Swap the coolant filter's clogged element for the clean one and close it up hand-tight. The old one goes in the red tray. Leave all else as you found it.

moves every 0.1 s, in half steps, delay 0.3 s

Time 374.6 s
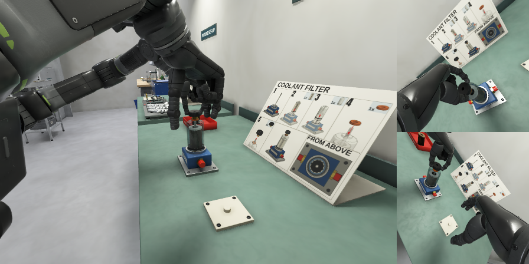C518 R497520346500600500568500573084t515497625i524596626m506596625r490540566l479539560e456504261 L496530408500600500404500472015t509476627i531437626m506456570r490459563l478459557e414501452

Lt514508500i486491500
Lt518507500i482493500
Lt498499500i501501500
Lt502500500i498500500m500500503r500500501l500501501
Lt505501500i496499500m500501505r500501503
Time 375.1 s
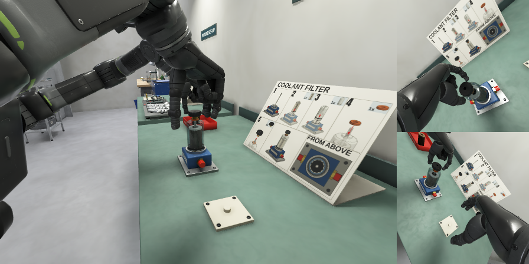C518 R498520347500600500568500573084t515497625i524596626m506596625r490540566l479539560e456504261 L497531410500600500404500472022t501479625i528427626m506456570r490459563l478459557e413501453

Lt510503499l500500501
Lt506503499m500500502r500500502l501500501
Lt502503500i497497500r500500501
L497500499
Lt501502500l500501501
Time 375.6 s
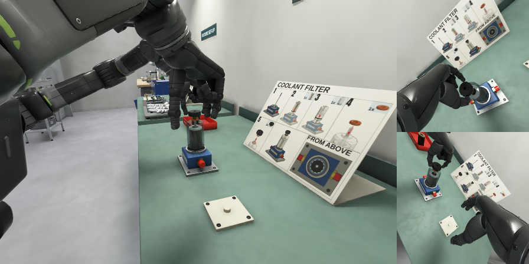C518 R498520347500600500568500573084t515497625i524596626m506596625r490540566l479539560e456504261 L497531410500600500404500472027t513482625i518424626m506457574r490460565l478460558e413501453

hold
hold
L498498501
hold
L498500501
hold
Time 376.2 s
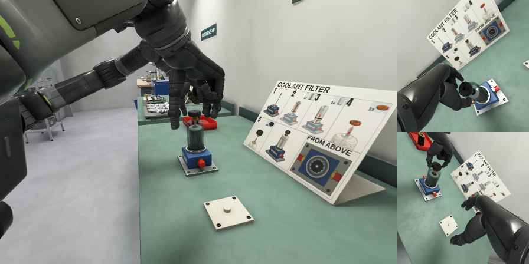C518 R498520347500600500568500573084t515497625i524596626m506596625r490540566l479539560e456504261 L497531410500600500404500472032t515485624i515421626m506456574r490460566l478461559e413501453

hold
L496500500
hold
L498500501
L498500501
hold
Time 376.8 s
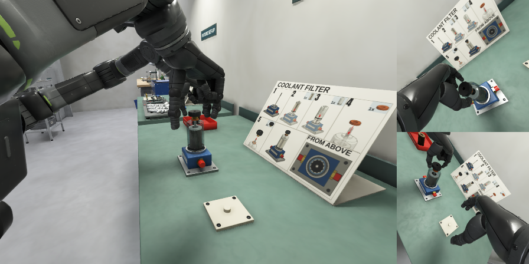C518 R498520347500600500568500573084t515497625i524596626m506596625r490540566l479539560e456504261 L497532410500600500404500472032t515485624i515421626m506456574r490460566l478461559e413502453

hold
L498498501
hold
L500500500
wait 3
L496496500
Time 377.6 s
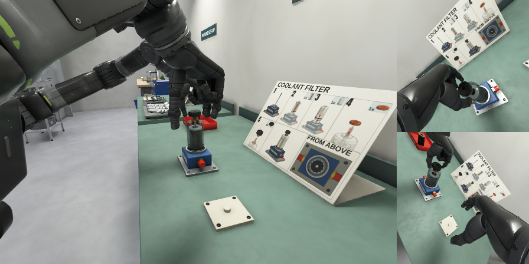C518 R498520347500600500568500573084t515497625i524596626m506596625r490540566l479539560e456504261 L497532410500600500404500472032t515485624i515421626m506456574r490460566l478461559e413502453

L496494500
hold
L498494501
L498492501
hold
hold
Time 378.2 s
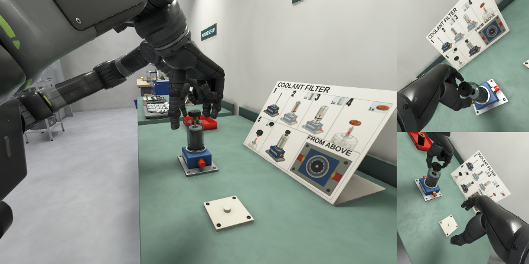C518 R498520347500600500568500573084t515497625i524596626m506596625r490540566l479539560e456504261 L497532410500600500404500472032t515485624i515421626m506456574r490460566l478461559e413502453

hold
Lt500497500i501504500
Lt500494500i501506500
Li500506500
Lt500495500i500506500
Lt500501500i500506500
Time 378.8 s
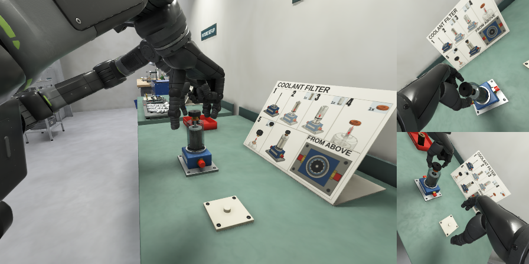C518 R498520347500600500568500573084t515497625i524596626m506596625r490540566l479539560e456504261 L497531410500600500404500472030t515484624i515423626m506456574r490460566l478461559e413502453

Lt500499500i500503499
Lt500495499i500508498m500500499r500500499
Lt500489498i501512497m500500497r500500497l501500497
Lt501486498i502514497
Lm500500497r500500497
Li502514497m500500497r500500497l501499498
Lm500500497l501499498
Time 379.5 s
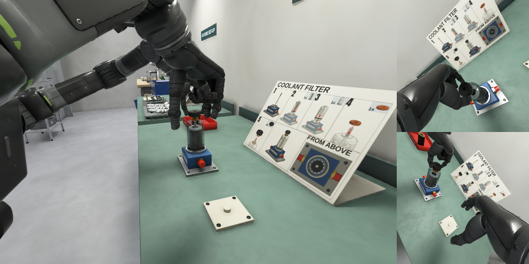C518 R498520347500600500568500573084t515497625i524596626m506596625r490540566l479539560e456504261 L497531410500600500404500472023t515481624i515428625m506456573r490460565l479461559e413502453

Lm500500497r500500497l500500498
Lm500500497r500500497l500500498
hold
Lm500500497r500499497l500499498
hold
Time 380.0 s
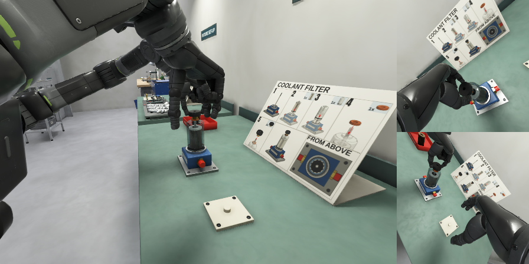C518 R498520347500600500568500573084t515497625i524596626m506596625r490540566l479539560e456504261 L497531410500600500404500472022t516480624i515429625m506456568r490460561l479460555e413502453

Lm500500497l500499498
Lm500499498r499499499
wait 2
L497496499500506500500r500498499l500499500
L497496499500520500500
L498496501500530500500
